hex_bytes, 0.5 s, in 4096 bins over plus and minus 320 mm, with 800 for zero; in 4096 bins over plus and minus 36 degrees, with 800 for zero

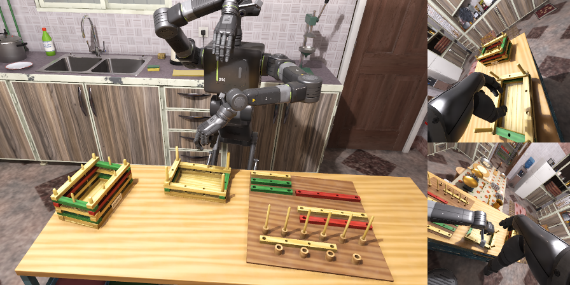R 63 304 1100, 0 100 0, -26 0 -97, 96, tips 15 -12 123, 21 106 124, 4 106 125, -13 107 122, -28 104 102. L -18 627 957, -4 100 -3, 94 5 34, 30, tips 15 -25 124, 24 -69 125, 6 -69 126, -10 -40 66, -22 -39 59. Base. Camera 806, 1 54 84, 100 -2 0

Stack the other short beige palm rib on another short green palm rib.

80580080080080080000080080080080080080080080080080080080080080080070DAD67E28407981FEB03800800800800800800800800800800800800800800800800800800
